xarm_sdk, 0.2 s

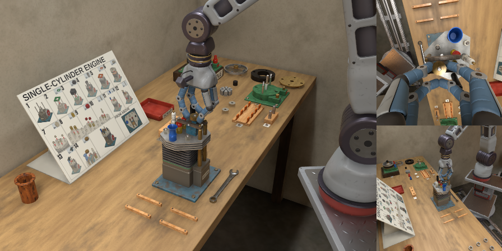R 675 -184 232, 1 0 -100, 77 -63 1, 25, tips 19 -18 146, 18 23 147, -18 4 142, -18 -6 142. Base. Camera 755 753 761, -5 -85 -52, -100 6 0
arm.set_servo_cartesian([674.7, -184.0, 231.6, 179.4, -0.5, 50.8])
arm.set_gripper_position(169)
arm.move_thumb(18.6, -17.7, 146.0)
arm.move_index(18.4, 23.4, 146.7)
arm.move_middle(-18.4, 4.3, 141.9)
arm.move_ring(-18.4, -5.6, 141.6)
base.move(0.0, 0.0, 0.0)

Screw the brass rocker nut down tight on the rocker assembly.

arm.set_servo_cartesian([672.7, -184.7, 231.6, 180.0, -0.2, 48.4])
arm.set_gripper_position(69)
arm.move_thumb(18.6, 3.6, 136.2)
arm.move_index(18.4, -10.9, 130.7)
arm.move_middle(-18.4, -17.8, 128.0)
arm.move_ring(-18.4, 16.3, 127.2)
